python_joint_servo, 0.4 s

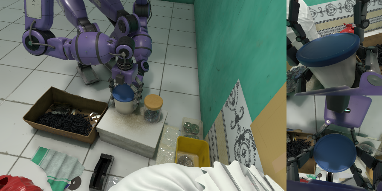R joints 53 32 -32 110 24 -99 105, 486 -84 220, -1 -3 -100, 82 57 -2, 115. L joints 35 14 -23 74 133 -28 41, 494 -94 170, 56 -80 -21, -82 -58 -1, 104. Torso joints 6. Camera 1011 -389 839, -55 43 -72, 58 82 6
right.servo_j([0.917, 0.561, -0.556, 1.912, 0.417, -1.728, 1.838])
right.gripper.move(0.115)
left.servo_j([0.614, 0.242, -0.403, 1.285, 2.322, -0.496, 0.717])
left.gripper.move(0.104)
torso.move(0.006)

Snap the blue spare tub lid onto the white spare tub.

right.servo_j([0.914, 0.563, -0.555, 1.918, 0.412, -1.731, 1.838])
right.gripper.move(0.100)
left.servo_j([0.611, 0.246, -0.407, 1.295, 2.321, -0.491, 0.723])
left.gripper.move(0.098)
